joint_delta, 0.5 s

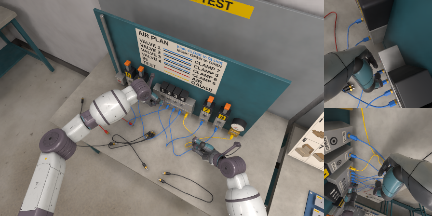R joints 89 40 -57 91 98 -60 137, 834 -20 935, 20 98 -3, 0 -4 -100, 8, tips 24 38 133, 26 79 136, 9 54 93. L joints 106 37 -71 67 73 -81 127, 965 247 879, 27 -65 -71, -1 -74 67, 8, tips 24 -38 133, 26 -79 136, 9 -54 93. Torso joints 380. Base. Camera 469 -84 1949, 40 25 -88, 49 -87 -3

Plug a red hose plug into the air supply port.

R501500501499501499500501t500499500i500500500m500500499 L503552500578514484526500t500500500i500500500m500500500 T499
